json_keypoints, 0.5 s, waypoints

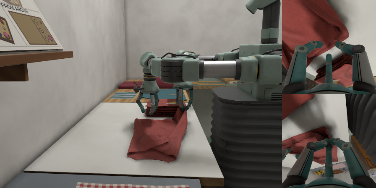R 359 -79 75, -1 29 -96, -62 74 24, 0, tips 0 -6 148, 7 5 148, -8 4 148. L 523 -68 61, 2 0 -100, 99 -13 2, 39, tips 0 28 146, 24 -14 146, -24 -14 146. Base. Camera 420 1055 368, 12 -97 -20, -99 -12 -2
{"right": {"points": [360.6, -114.6, 190.1, 365.3, -86.8, 73.1, 352.9, -71.9, 77.8], "thumb": [0.0, -6.0, 147.5], "index": [7.1, 5.2, 147.9], "middle": [-7.7, 3.6, 147.6]}, "left": {"points": [520.7, -68.1, 181.2, 552.7, -71.6, 61.9, 494.1, -63.6, 60.6], "thumb": [0.0, 27.8, 146.3], "index": [23.7, -13.7, 146.5], "middle": [-23.7, -13.9, 146.4]}, "base": [0.0, 0.0, 0.000]}

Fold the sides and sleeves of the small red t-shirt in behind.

{"right": {"points": [384.7, -105.0, 191.0, 389.7, -111.7, 68.5, 369.9, -64.8, 76.0], "thumb": [0.0, 18.8, 131.0], "index": [-23.7, -13.5, 122.1], "middle": [21.6, -13.0, 123.3]}, "left": {"points": [534.6, -71.0, 193.3, 570.0, -80.0, 75.2, 514.2, -59.6, 71.9], "index": [24.0, -13.9, 146.6], "middle": [-24.0, -14.1, 146.4]}, "base": [0.0, 0.1, 0.000]}
